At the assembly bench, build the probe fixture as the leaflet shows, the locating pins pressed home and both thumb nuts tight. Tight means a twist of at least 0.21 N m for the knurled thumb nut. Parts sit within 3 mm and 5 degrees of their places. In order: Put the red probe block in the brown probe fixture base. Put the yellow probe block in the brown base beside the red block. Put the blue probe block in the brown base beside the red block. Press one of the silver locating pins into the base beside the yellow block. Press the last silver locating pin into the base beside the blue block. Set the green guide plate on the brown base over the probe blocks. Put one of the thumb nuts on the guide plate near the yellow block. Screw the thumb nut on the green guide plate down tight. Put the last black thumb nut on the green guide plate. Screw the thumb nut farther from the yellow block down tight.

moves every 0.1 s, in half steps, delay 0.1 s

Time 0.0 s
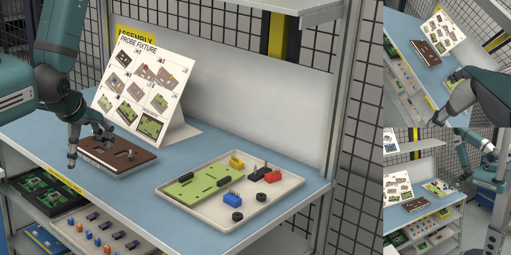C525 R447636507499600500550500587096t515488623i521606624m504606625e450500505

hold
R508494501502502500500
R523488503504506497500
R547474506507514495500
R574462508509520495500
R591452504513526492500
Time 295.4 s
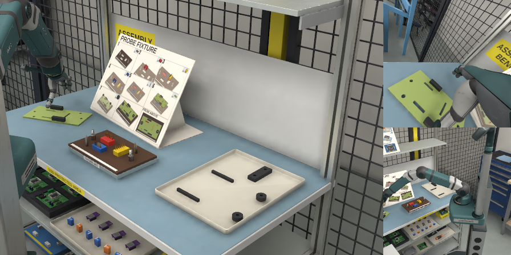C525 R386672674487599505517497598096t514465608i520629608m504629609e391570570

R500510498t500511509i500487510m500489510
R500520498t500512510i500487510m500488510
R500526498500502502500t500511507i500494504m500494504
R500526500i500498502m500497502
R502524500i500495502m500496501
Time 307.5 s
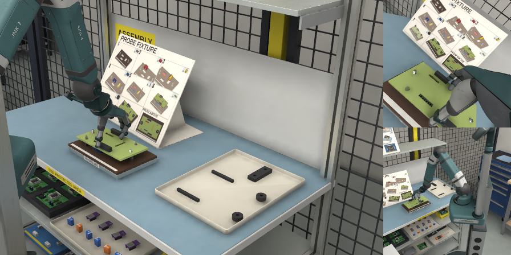C525 R445671598488599508565501576081t514494625i522603624m504578624e419538540

R499502496
R504502499
R504502501
R503500504
R499500504
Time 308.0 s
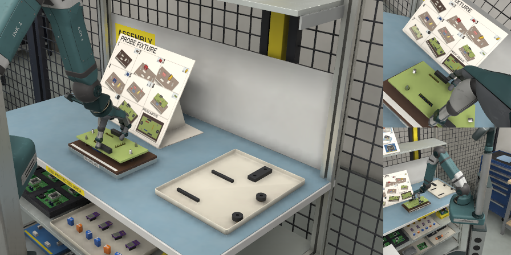C525 R445672597489599508565501576081t514494625i523603624m504578624e419538541

R496502503
hold
R500502500
hold
hold
R500498500
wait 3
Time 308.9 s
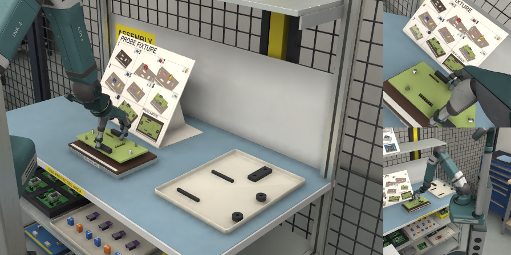C525 R445672597488599508565501576081t514494625i522603623m504578624e419538541

R500500500t503539501i498465501
Rt501516502i499485502
Rt500499500i500501500m500501500
Rt500497499i500502500m500503500
Rt500496499i500504500m500505500
R500500500t501489494i500510496m500523501
Rt501482490i499512493m500531497
Rt497487493i499506496m500528496
Rt500497498i499501499m500520494
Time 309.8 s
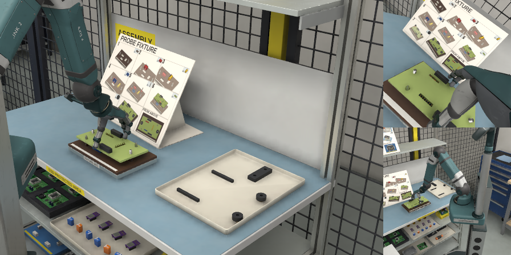C525 R445672598489599508565501576096t515482619i522614620m504600625e419538541

Rt499503501m500507497
Rm500501500
Rm500498501
Rt501500500i500499500
R500494500t503499500
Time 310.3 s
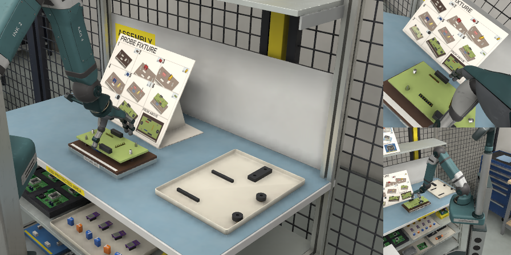C525 R445672597489599508565501576096t513480618i521615619m504616620e419538541

R500486500
R500468500t501499500
R500452500
R500452500
R500464500
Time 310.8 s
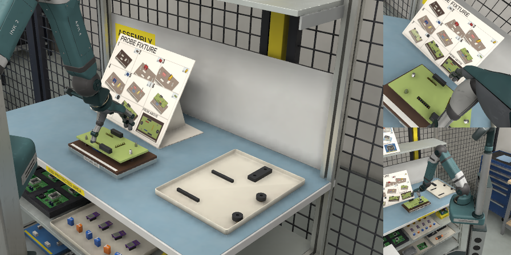C525 R445665597489599508565501576096t515479618i521614619m504615621e416533535

R500482500
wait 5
R498500500
hold
hold
hold
hold
Rt500502501i501498502m500499500
Rt500505503i502495504m501496502
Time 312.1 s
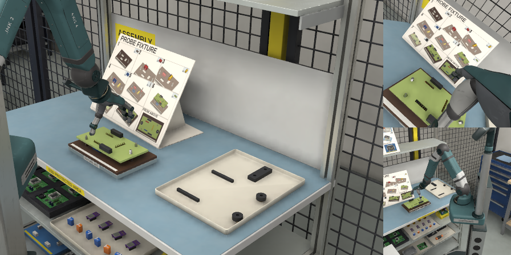C525 R445662597488599508565501576096t515479618i521614619m504615621e415531534

Rt500508505i502493505m502493504
Rt500508504i502493503m502493504
Rt500505502i501495502m501495503
hold
hold
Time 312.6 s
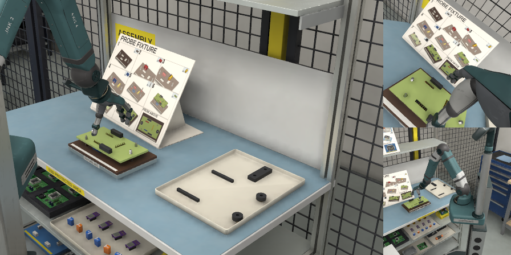C525 R445662597488599508565501576096t515487623i524606624m506608625e415531534

hold
hold
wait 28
R511498490503500495500t500513502i500490501m500493500
R521496477507500491500t500518502i500484501m500488500
R541496458514502482500t500516501i500486501m500488500
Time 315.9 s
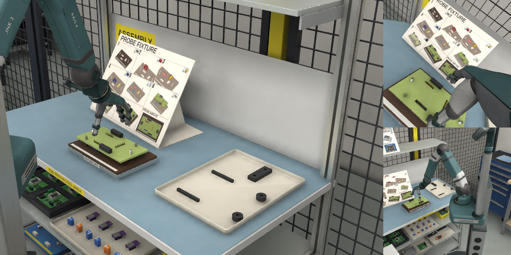C525 R446661596490599510565499576091t515494624i524599625m506603625e416531533

R555496446519504473500t500512500i500488500m500488500
R564496437518506469500t500512500i500488500m500488500
R564496435518506467500t500512500i500489500m500488500
R565496432515508464500t500505500i500495500m500488500
R566498434513508464500t500503500i500495500m500495500
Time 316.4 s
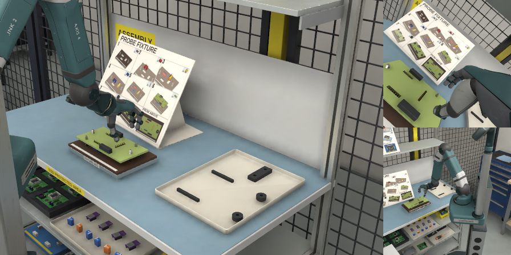C525 R459660584512597523564475572053t515514625i524580625m506585625e422532530

R570498434509510462500t500502500m500495500
R571500432507512463500t500504499m500498499
R577500427501514464500t501516497i499492499m500491498
R582500422495516466500t500504499i500497499m500497499
R586500421488516471500t500496501i500502500m500500501
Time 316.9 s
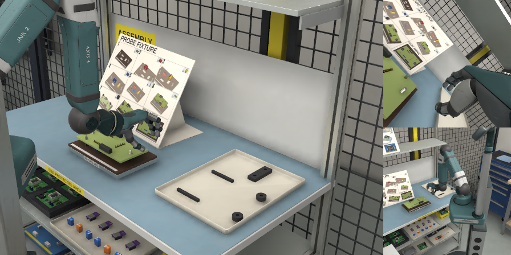C525 R479659565547584526558449564032t516525623i523572625m506573624e439541528

R586502421481516478500
R588502423476516485500t500495501
R588504423473516492500
R590504423470514500500
R588504423467512509500
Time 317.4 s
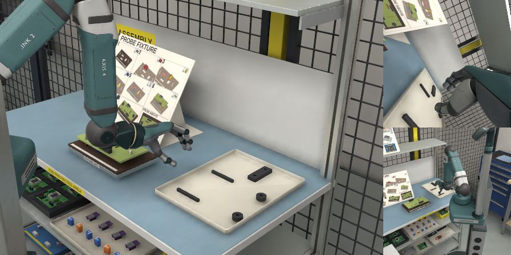C525 R499659547561579506558451565042t515518624i524575625m506575625e446542519

R587502425466510515500
R585502428467508521500
R587504427469506522500
R585508428469504524500
R578524433473502524500
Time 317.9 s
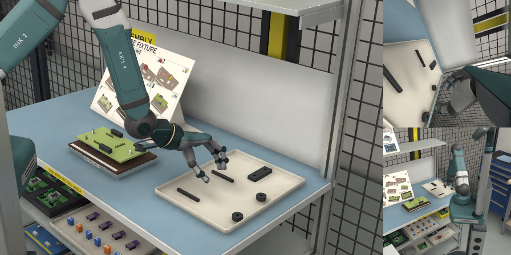C525 R521661528549584477568479570042t515518624i524575625m506575625e447538507

R565538445479500521500
R540546466488500512500
R514540486
R501524496
hold
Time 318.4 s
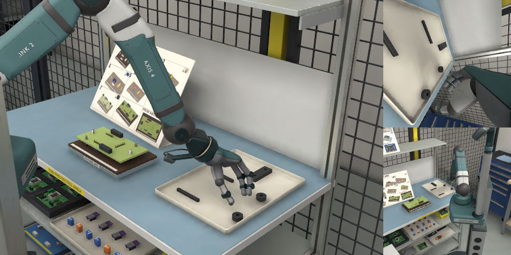C525 R534670516536586464570500572042t515518624i524575625m506575625e455545503

hold
R498500500
R498502500
R498514502
R498530502t500506500i500495500m500495500
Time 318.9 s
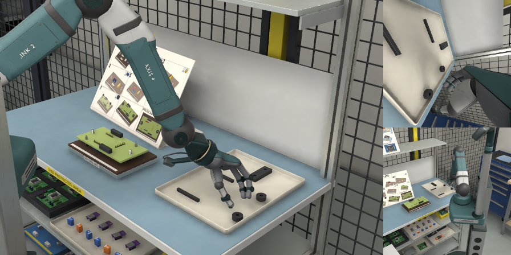C525 R533671515537586464570500571042t515518624i524575625m506575625e455546503

R498546502
R500552500i500495500
R500544500t500504499i500499500m500498499
R498532500t500499500m500499500
Rt500499500i500499500
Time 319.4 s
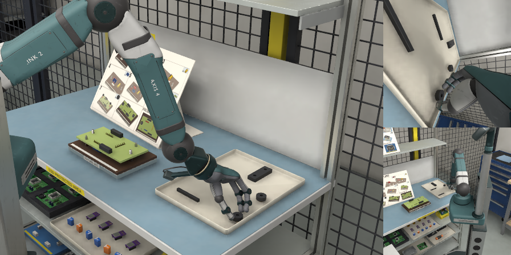C525 R533682516537586464570500572030t515525624i524570625m506570625e461555505

R498506500
Ri501500500
Rt500504500i501496500m500495500
hold
R498506498t500504500m500495500
Rt500504500i500496500m500495500
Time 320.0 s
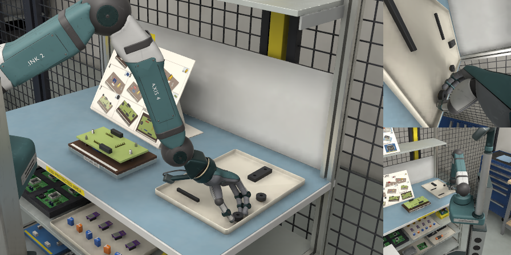C525 R533683516538586464570499571026t515526624i523568625m506566626e461555505

Rt500499500i500496500m500499500
Ri500495500
Ri501495500
Ri501495500
Ri501494500
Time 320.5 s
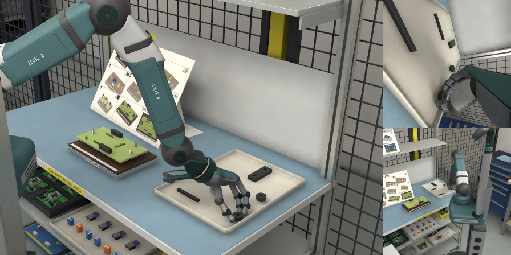C525 R534683516538586465570499572024t515525624i523564626m506565626e461555505

Ri500493500
Rt500501500i500497499m500499499
Rt500506499i500496498m500496499
Rt501511498i499495498m500495498
Rt501513497i499494498m500494498
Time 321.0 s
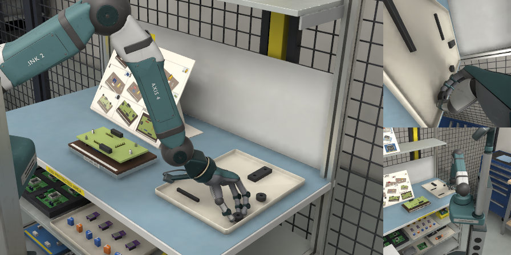C525 R534683516538586465570499572021t515526624i524561625m506563625e461555505

R497504496
R499490496i500493498m500494498
R499472496
R500448498t501509498i499495499m500495498
R498432500t500508498i499496499
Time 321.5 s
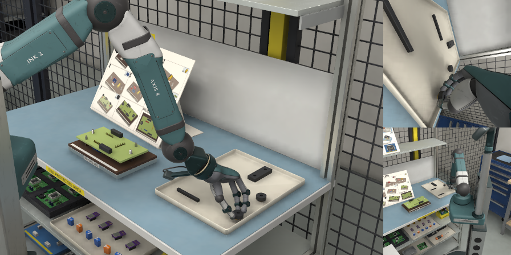C525 R533679516537586464570500572017t515528624i524560625m506561625e460553504

R491430507500498500500m500498499
R478438517500496500500t501507498i499495498
R453458539498490500500m500497499
R430478560498484502500
R415492574500480500500
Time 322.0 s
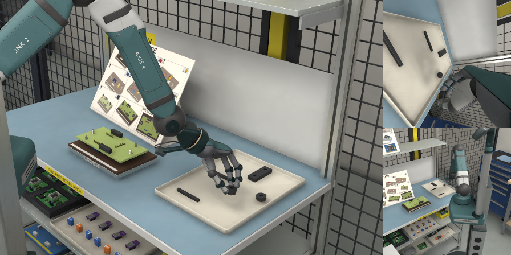C525 R527665521539586466566500575018t514528624i524560625m506561625e450541505

R412498577500478500500t502509498i499494498
R410502577500478500500t503510498m500496498
R410502579500476502500t503511497
R408502581500476502500i498493498m500495498
R408500581500474500500
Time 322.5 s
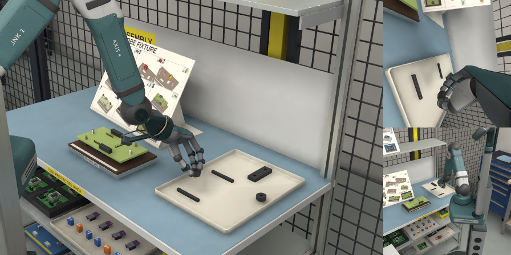C525 R505664541545586474550500587017t515528624i524560625m506561625e441535513

R408500581500474500500
R410500581500472500500
R408500581500472502500
R406502582500472502500
R406502582502470502500
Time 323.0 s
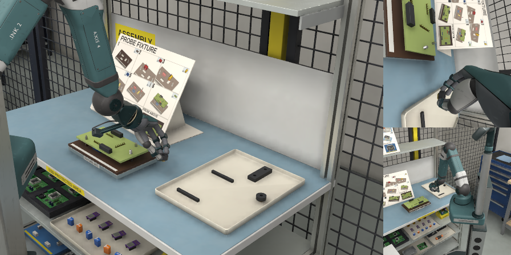C525 R482664561550586485527501596017t516529624i524561626m506561625e432533522

R408502581502470500500
R414502577502472500500
R424508567500476502500
R448518546500484502500
R471526526
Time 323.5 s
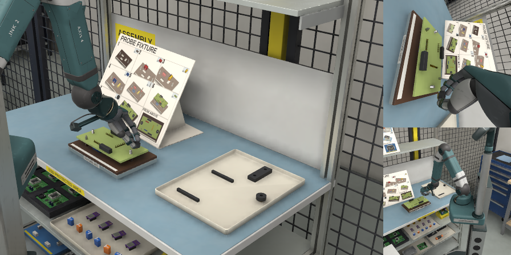C525 R462666580552586498504501600017t516529624i524561626m506561625e422534533

R488520512
R495508505500498500500t501507499i499494499m500497499
hold
hold
hold
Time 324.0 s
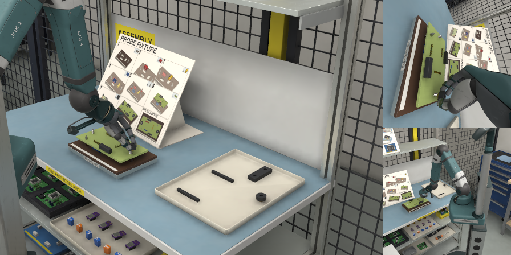C525 R460668582552586499502500600018t515528624i524560626m506561625e423536535

hold
R498498500504500499500
R498498500508500497500
R496498499511500492500
R496500499513500490500
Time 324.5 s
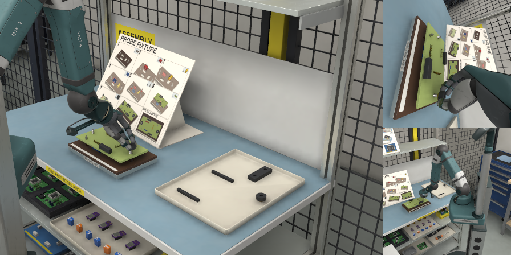C525 R460668582553585501502497600018t515528624i524560626m506561625e423536535

R496500499515500490500
R496502499515500490500
R498502498513500492500
R497502496509500495500
hold
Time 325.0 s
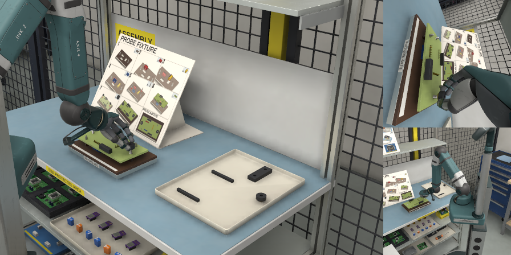C525 R459668582560579512501484599018t515528624i524560626m506561625e425540540

hold
hold
R500502500500498498500t503508498i499495498
R500502500497496496500
R500504500497496496500
R500504500
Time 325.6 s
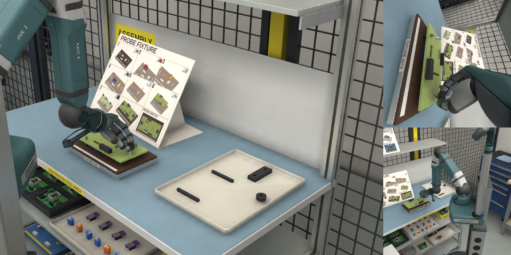C525 R459668581561578512500485599018t516528624i524561626m506561625e426541540

R500506500
R500508500
R500510500
R500508500
R500506500
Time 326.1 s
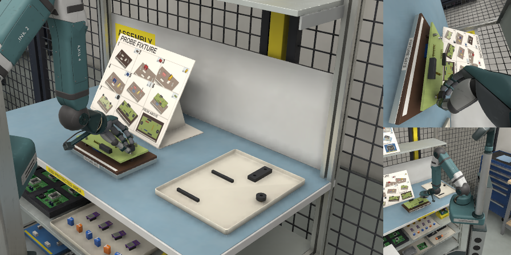C525 R459670581562578512499485599018t516528624i524560626m506561625e427542541

hold
Rt501510498i499494498m500496498
Rt501511497
Rt501512497i499493498m500495498
R500500500500500500500
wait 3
Rt501507499i499496499m500497499
Rt500501500i500499500m500499500
Rt500498500i500502500m500502500
Rt500496500i500504500m500504500
Rt500494500i500509500m500508500
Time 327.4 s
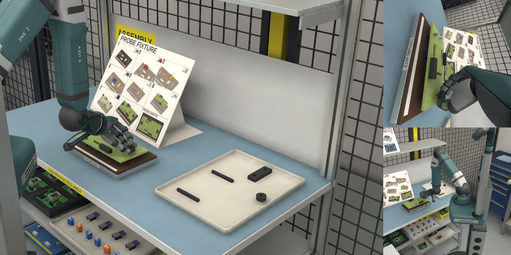C525 R459670581562578512499485599022t516526624i525562626m507563625e427543542

Ri499508499
Rt499500500
Rt500502500i499501500
R500500500500500502500
R502500500501504506500t500501500
R502500502502508512500
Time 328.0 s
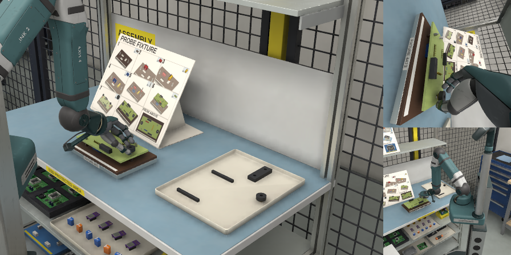C525 R459670581561578512499485599031t515524624i524570626m507569625e427543542

R504500501503514520500
R506500501502520528500
R506498501502522530500
R506498503504524530500
R506498501504524530500
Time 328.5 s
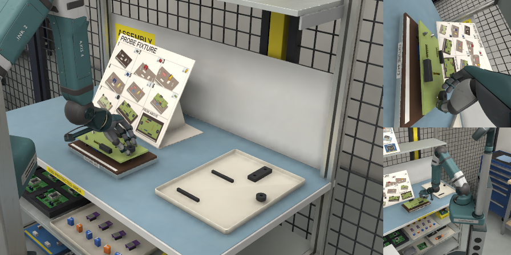C525 R460670582547588507515484598030t515524624i523569626m507569625e426540539

R506498501502526530500
R506500501502526530500
R506500501502526530500
R508500501502528528500
R508500499502528528500
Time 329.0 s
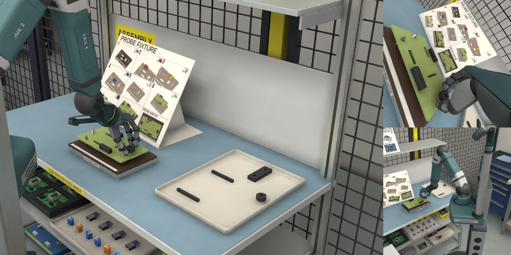C525 R460671582523597501541489591030t515524624i523569626m507569625e426537535

R508500499502528526500
R506500501501524522500
R504500501500518516500
R499500496499512510500
R494500489
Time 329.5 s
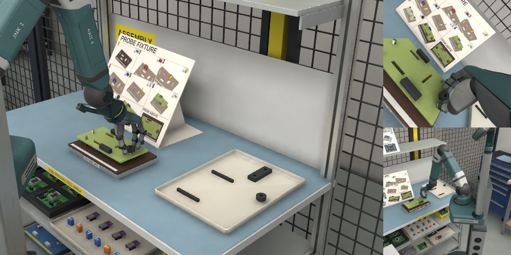C525 R461671582502600500561499579030t515524624i523569626m507569625e426536533

R496500482500504500500
R513500476500506500500
R528500482500508500500m500499500
R531500504i500496499
R520500526500500500500
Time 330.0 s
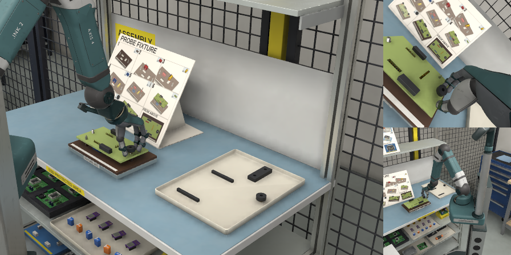C525 R463671578500600500566500575031t515524624i524571626m507569625e428536532

R498502531500494500500
R479502525500492500500i500501500
R471500522500490500500i500501500
R466500519500490500500t505505500
R462500503t506506499
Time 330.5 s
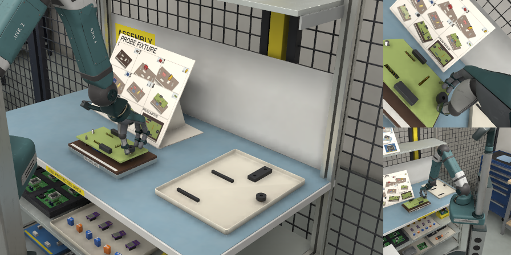C525 R462671584500600500563500578035t511520625i524569625m507569625e426537534

R472500484t504507499
R498500470500504500500t501501500
R526500468500510500500t499499500
R538502468500512500500
R539502476500510500500t499499500m499495499
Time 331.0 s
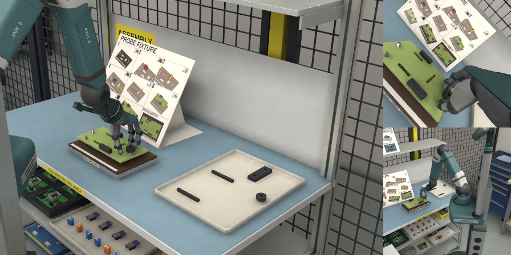C525 R459671581500600500563500578031t516525624i524570625m507573626e425535533

R533500502i499497500
R522500525500500500500m500499500
R500500530500496500500m500501500
R481500525500492500500m500501500
R471500524500490500500
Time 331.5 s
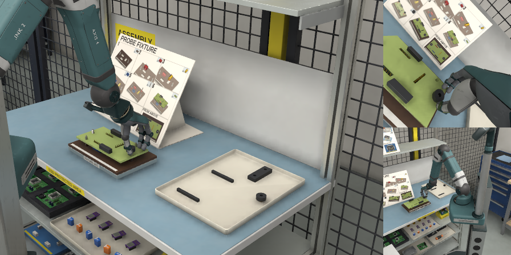C525 R464671582500600500565500576033t511521624i524569626m506569625e427537534

R466500519500492500500t505505500
R462500501500494500500t506507500
R471500482t504507500
R498500470500504500500t500502500
R526500470500510500500t499499500
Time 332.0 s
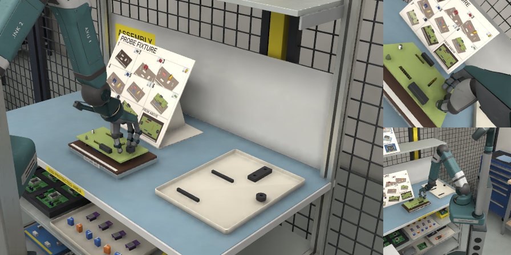C525 R457671582500600500560500580029t517526625i524569626m507571625e425535534

R538502468500512500500
R539502476500512500500m499495499
R533500502500506500500
R522500525500500500500m500499500
R500500530500494500500
